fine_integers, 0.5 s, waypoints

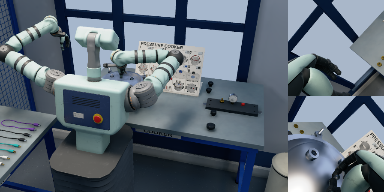R 406 1 1028, 6 1 -100, 99 15 6, 0, tips 15 30 91, 16 45 93, 6 38 53. L 465 378 1142, 0 0 -100, -100 0 0, 37, tips 13 -15 105, 20 -64 106, 5 -64 105. Base. Camera -1162 -621 1924, 81 26 -52, 29 -96 -1
40638,95,102759,20183,23584,697,0,1456,3023,9118,1578,4488,9301,566,3768,5279,46471,37835,114198,-22212,22183,-13,3679,1295,-1470,10472,2022,-6403,10551,502,-6413,10546,0,0,0

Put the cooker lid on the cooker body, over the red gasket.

40595,88,102193,20198,23585,695,0,1554,4224,8407,1778,3297,8387,566,3743,5307,46396,37834,114234,-22203,22173,-8,3654,1306,-1497,10473,2019,-6407,10549,499,-6401,10543,-2,5,1
